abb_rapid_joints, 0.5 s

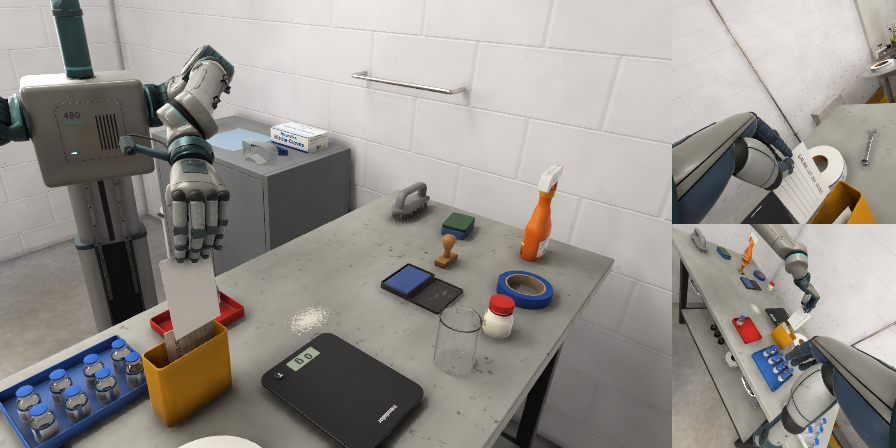R joints 147 72 61 103 -33 -89 13, 489 -250 324, 0 0 -100, 71 70 0, 93, tips 15 -10 122, 21 103 119, 4 105 123, -13 105 119, -28 101 98. L joints 118 9 45 49 106 29 -149, 810 47 262, 36 -21 -91, -92 6 -38, 0, tips 16 -45 120, 21 -59 122, 3 -51 122, -12 -50 118, -28 -56 107. Torso joints 843. Camera 1396 -60 591, -77 45 -45, 50 87 2
T_ROB_R: MoveAbsJ [147.1,71.5,60.8,103.5,-33.4,-88.8,13.2], vmax, fine, tool0;
T_ROB_R: g_MoveTo 93.1;
T_ROB_R: Set_thumb [14.9,-9.7,122.0];
T_ROB_R: Set_index [21.3,103.4,119.1];
T_ROB_R: Set_middle [4.0,104.9,122.9];
T_ROB_R: Set_ring [-12.5,105.4,119.5];
T_ROB_R: Set_little [-28.4,101.5,98.4];
T_ROB_L: MoveAbsJ [118.5,9.3,44.9,49.2,106.2,29.3,-148.7], vmax, fine, tool0;
T_ROB_L: g_MoveTo 0.0;
T_ROB_L: Set_thumb [16.1,-45.4,120.3];
T_ROB_L: Set_index [21.1,-59.4,121.7];
T_ROB_L: Set_middle [2.6,-51.5,122.1];
T_ROB_L: Set_ring [-12.1,-50.3,117.6];
T_ROB_L: Set_little [-28.0,-55.6,107.3];
Set_torso [842.7];

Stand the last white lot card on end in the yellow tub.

T_ROB_R: MoveAbsJ [147.0,71.7,60.7,103.6,-33.5,-88.7,13.2], vmax, fine, tool0;
T_ROB_R: Set_thumb [14.8,-9.7,122.0];
T_ROB_L: MoveAbsJ [115.1,7.9,39.0,51.6,105.5,20.1,-139.9], vmax, fine, tool0;
T_ROB_L: Set_thumb [10.2,-62.4,111.4];
T_ROB_L: Set_index [20.3,-48.7,118.4];
T_ROB_L: Set_middle [5.6,-37.8,114.3];
T_ROB_L: Set_ring [-12.1,-50.1,117.6];
T_ROB_L: Set_little [-27.9,-55.5,107.5];
Set_torso [843.6];
